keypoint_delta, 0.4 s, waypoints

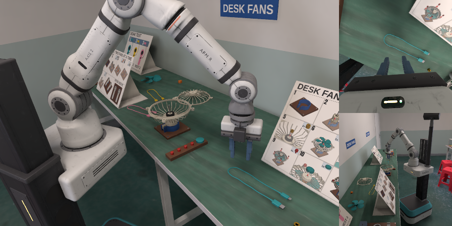R 168 490 618, 0 100 1, 92 1 -38, 36. Base. Camera 603, -5 46 88, 99 11 0

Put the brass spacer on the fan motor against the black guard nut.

R577513372505500497496500501 B500500500
